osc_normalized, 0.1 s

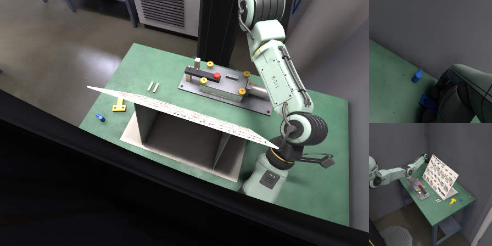R 827 321 817, 3 -3 -100, 98 -19 3, 17, tips 22 31 128, 23 81 130, 8 53 90, -14 48 79. Base. Camera 914 135 1405, -37 -14 -92, -33 94 -1

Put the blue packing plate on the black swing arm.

[0.000, 0.000, 0.000, 0.000, 0.000, 0.000, 0.79, 0.000, 0.000, 0.000, 0.004, -0.012, 0.003, 0.000, 0.000, 0.000, 0.000, 0.000, 0.000, 0.000, 0.000, 0.000]
